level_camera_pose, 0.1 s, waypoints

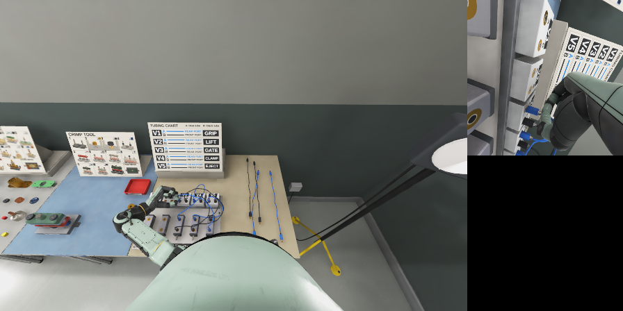R -296 802 403, 89 40 23, -25 0 97, 0, tips 23 47 128, 25 62 131, 8 54 76, -14 52 67. Base. Head 0 49. Camera 903, 0 75 66, 100 0 0
R426700351589540523475500597000t500500500i500500500m500500500r500500500 B500500500 E500500

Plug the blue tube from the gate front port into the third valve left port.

R426702351588541523475500597000t503521486i505479483 B499500499
